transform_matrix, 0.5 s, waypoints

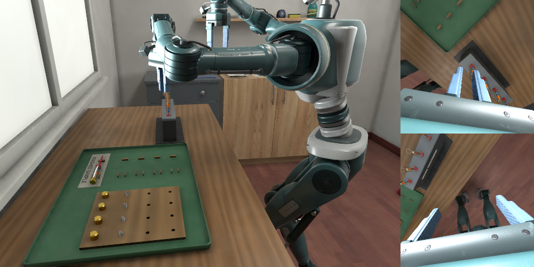R 417 -3 331, 0 0 -100, 0 -100 0, 110. L 466 281 209, 0 0 -100, 97 -26 0, 20. Base. Camera -187 1048 442, 51 -77 -38, -84 -55 0
right matrix: 1.000 0.000 0.000 0.417 0.000 -1.000 0.001 -0.003 0.000 -0.001 -1.000 0.331; gripper: 0.110
left matrix: 0.258 0.966 0.001 0.466 0.966 -0.258 -0.001 0.281 -0.001 0.001 -1.000 0.209; gripper: 0.020
base: 0.000 0.000 0.000

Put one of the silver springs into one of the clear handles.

right matrix: 1.000 0.000 0.000 0.417 0.000 -1.000 0.000 -0.003 0.000 0.000 -1.000 0.331
left matrix: 0.258 0.966 0.000 0.396 0.966 -0.258 -0.002 0.449 -0.002 0.000 -1.000 0.150
